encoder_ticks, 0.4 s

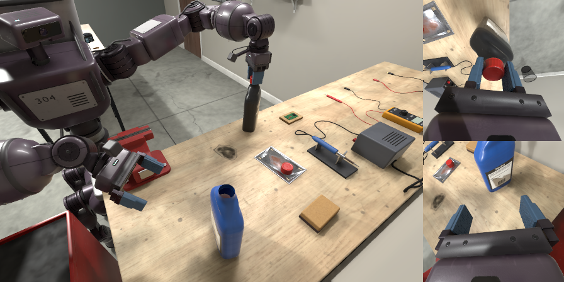R joints 99 35 -71 96 -136 44 -128, 703 148 173, 57 65 -50, 75 -66 0, 94. L joints 107 120 -91 93 106 -90 66, 481 648 223, 0 0 -100, -94 34 0, 38. Torso joints 176. Camera 1033 134 563, -65 37 -66, 52 86 -3
3178,2448,1241,3145,500,2554,589,94,3267,3409,1013,3110,3257,1019,2803,38,176

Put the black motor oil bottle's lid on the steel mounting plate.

3182,2444,1241,3141,502,2555,588,94,3210,3413,1037,3116,3267,1053,3375,28,175
